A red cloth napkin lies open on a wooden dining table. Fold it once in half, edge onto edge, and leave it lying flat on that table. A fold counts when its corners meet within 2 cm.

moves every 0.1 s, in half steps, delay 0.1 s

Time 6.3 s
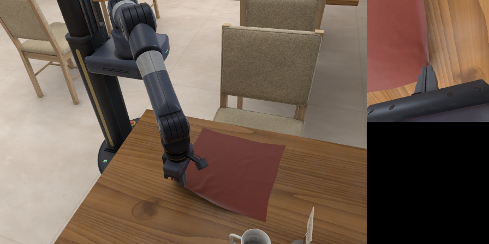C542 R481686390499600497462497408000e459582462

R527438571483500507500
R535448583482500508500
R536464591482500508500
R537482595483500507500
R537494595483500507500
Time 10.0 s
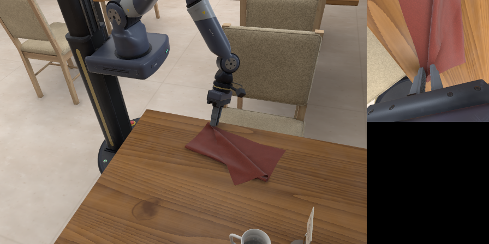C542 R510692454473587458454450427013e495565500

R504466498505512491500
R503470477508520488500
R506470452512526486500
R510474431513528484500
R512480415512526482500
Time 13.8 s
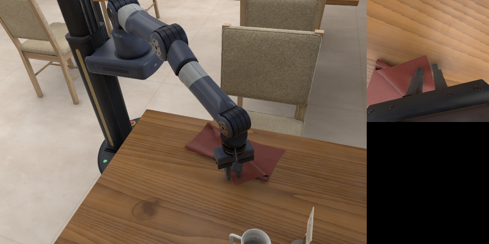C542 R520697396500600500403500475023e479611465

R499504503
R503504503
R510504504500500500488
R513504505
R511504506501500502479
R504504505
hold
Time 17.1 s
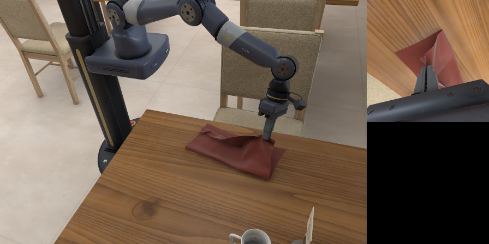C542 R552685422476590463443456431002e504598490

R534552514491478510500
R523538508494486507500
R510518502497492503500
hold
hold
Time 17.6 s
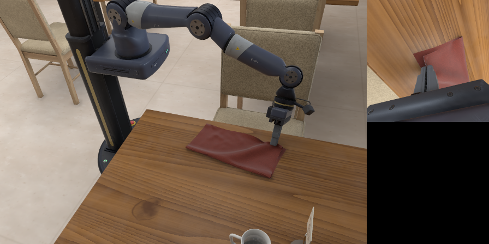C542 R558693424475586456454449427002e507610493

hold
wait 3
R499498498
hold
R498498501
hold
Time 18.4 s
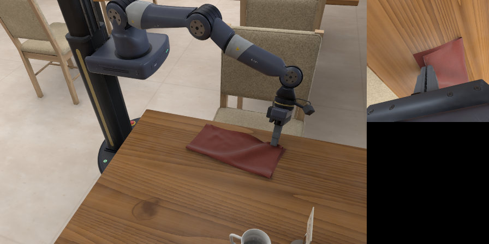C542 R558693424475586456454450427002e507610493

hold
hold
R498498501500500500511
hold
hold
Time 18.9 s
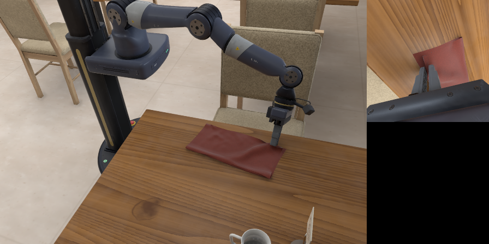C542 R558693424475586456454450427013e507610493

hold
R500490504
R505476511
R505456517503500497520
R500442520512500493500
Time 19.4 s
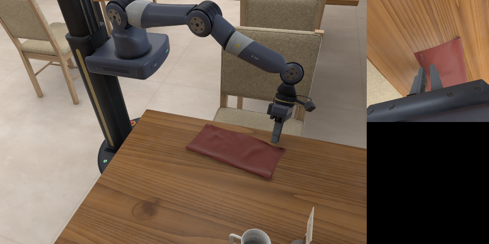C542 R559688426476587457454451426019e507604494

R492426523520500490540
R481416532523500488500
R471410545524500486540
R463414552523500488535
R456422555521500489540
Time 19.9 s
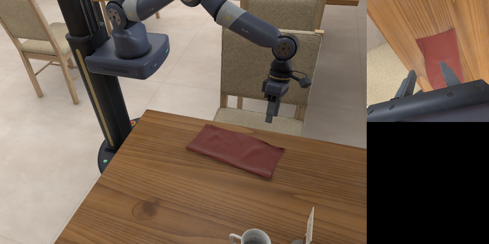C542 R554667436486596475450471419064e499576495

R451426559520500490535
R446430564520500490537
R444434564518500492500
R442438563518500492500
R441442566517500493500
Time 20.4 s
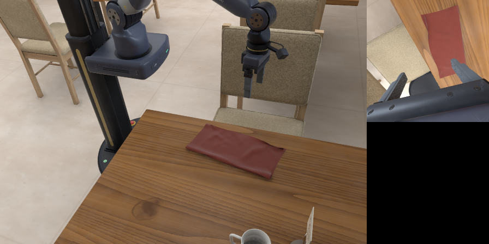C542 R541650450495599489448488415104e486555501

R442448563515500494500
R452460552511500495500
R468474533507500497500
R485488515
hold
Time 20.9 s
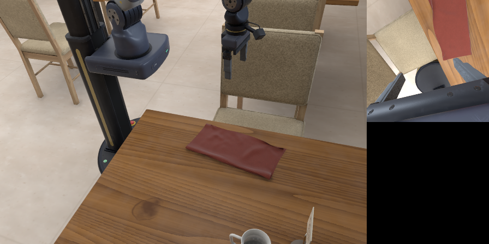C542 R530640463500600499448499415110e473540510

hold
hold
R508514484498500501460
R520530466496500502460
R534546447492500501460
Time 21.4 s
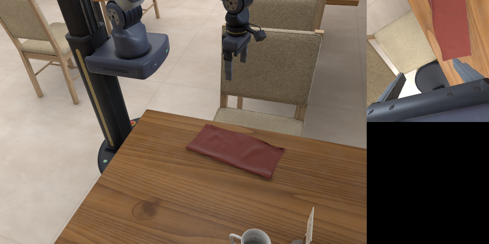C542 R531642461499600499448498415102e473541509

R541556437488502503460
R544562434488502503460
R544562434487500501460
R543562432486500502460
R543564432484502502460
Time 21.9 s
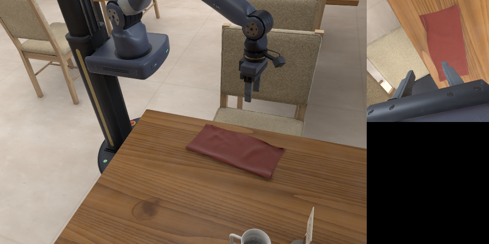C542 R544659442496599487447487416052e488560496

R544566434484502502460
R542566435482500503460
R541568437480500504466
R540572440477502503500
R537576443474502504500
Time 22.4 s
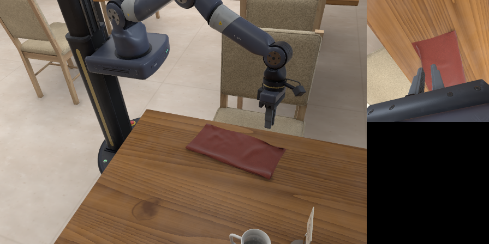C542 R555678424492596471447472420007e500587489

R532576452470502506500
R522560469474502504500
R512540486480500504500
R502520495487500501500
hold
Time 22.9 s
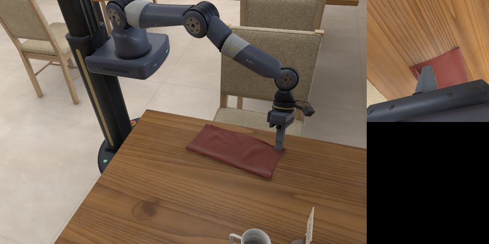C542 R560692417487588454448455427000e505606489

hold
hold
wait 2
R500500500
R498506501
R498510501
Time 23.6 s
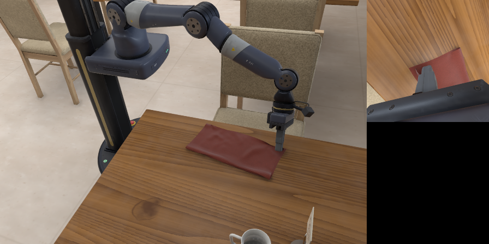C542 R560693417488588453448454428000e505607490

R497510499499500503500
R497510499
R498510501
R498508501
R498498501
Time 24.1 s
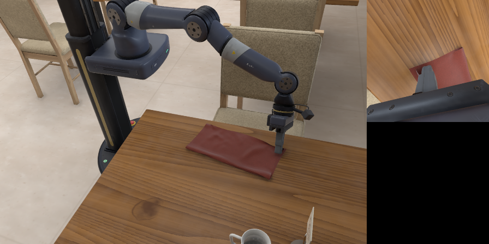C542 R560695417487587453448453428000e505610490

hold
hold
hold
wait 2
R499496503
R502494504
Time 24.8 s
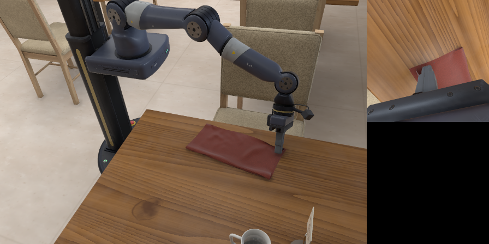C542 R560695417487587453448453428000e505610490

R506496510
R510498520
R510498524
R510498518
R505502511
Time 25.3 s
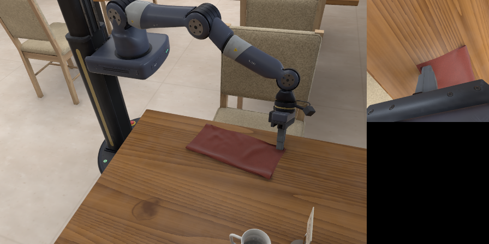C542 R563695421487587453448453428000e507609492

R503504507
hold
R499500503
R499488503
R499474503
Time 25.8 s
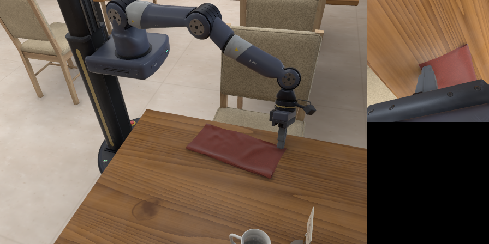C542 R563695422487587453448453428000e507608493

R499458503
R499454503
R499466503
hold
hold
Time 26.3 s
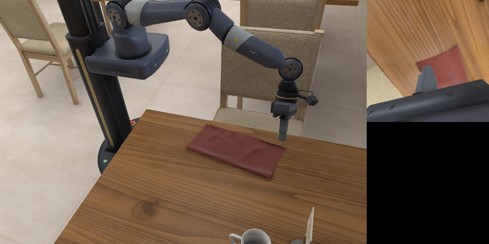C542 R564687422487587453448453428000e507601493

hold
R495478504509500496540
R489454511519500494540
R479434522523498493540
R468430537526498494540
R460428545526498494540
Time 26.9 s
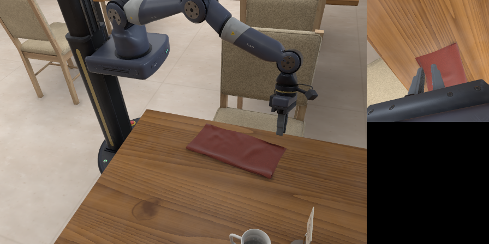C542 R561677426491593465447466422027e501586492

R456432551522498495540
R453438554520500496540
R452440557518500497540
R450442558516498498540
R448444558516498496540
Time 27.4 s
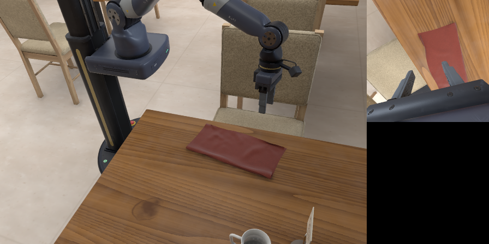C542 R550661438496598481447482417067e493566496

R447446561516500496534
R449448560514500498500
R447448561513500499500
R448450558512500497500
R456458551510498498500
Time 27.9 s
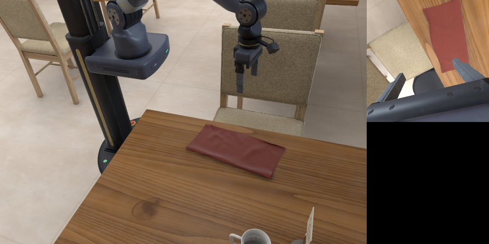C542 R535645456500600495447495415110e477544506

R465468541508498499500
R481484521506500500500
R492494506
hold
hold
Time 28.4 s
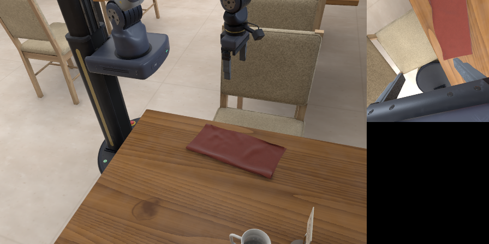C542 R529640463501600500448501415110e472540510

hold
hold
hold
hold
hold
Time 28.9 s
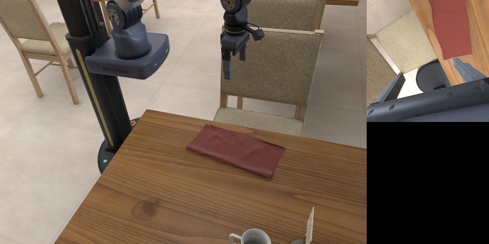C542 R530640463501600500448501415110e472540510

hold
hold
hold
hold
hold
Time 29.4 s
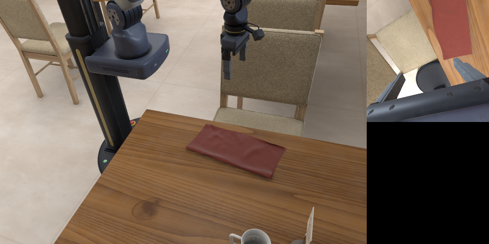C542 R530640463501600500448501415110e472540510

done
